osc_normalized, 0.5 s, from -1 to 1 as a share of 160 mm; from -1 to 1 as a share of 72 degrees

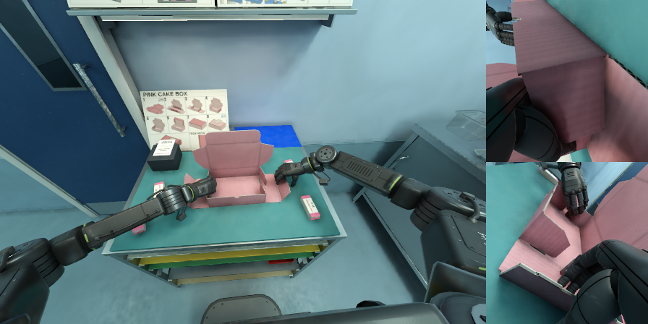R 518 -205 907, 4 22 -97, 19 95 22, 48, tips 12 -6 104, 18 56 105, 3 53 106, -11 54 102, -23 59 92. L 540 99 900, 78 6 -62, -8 100 0, 0, tips 6 -32 103, 17 -39 103, 4 -42 105, -11 -44 102, -23 -42 91. Base. Head -5 46. Camera 129 -7 1452, 69 -6 -72, -9 -100 0

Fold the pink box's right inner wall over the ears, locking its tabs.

[0.000, 0.000, 0.000, 0.000, 0.000, 0.000, 0.08, 0.000, 0.000, 0.000, 0.000, -0.051, 0.001, 0.000, -0.052, 0.002, 0.000, -0.050, -0.001, -0.001, -0.050, 0.001, 0.000, 0.000, 0.000, 0.000, 0.000, 0.000, 1.00, 0.000, 0.000, 0.000, 0.000, 0.000, 0.000, 0.000, 0.000, 0.000, 0.000, 0.000, 0.000, 0.000, 0.000, 0.000, 0.000, 0.000, 0.000, 0.000, 0.000]
